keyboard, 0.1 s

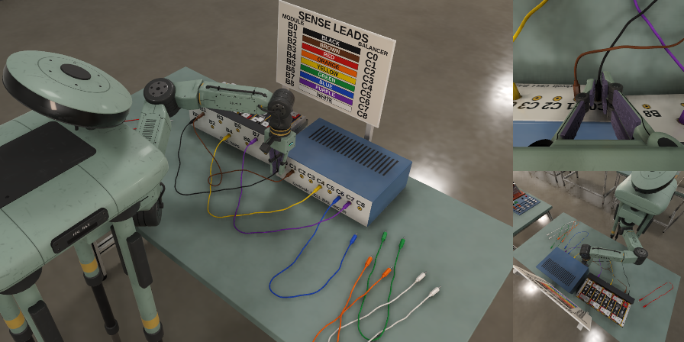R 73 1067 1212, 0 100 0, -76 0 64, 10. Base. Camera 1138, 0 67 75, 100 0 0

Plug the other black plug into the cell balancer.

> z14
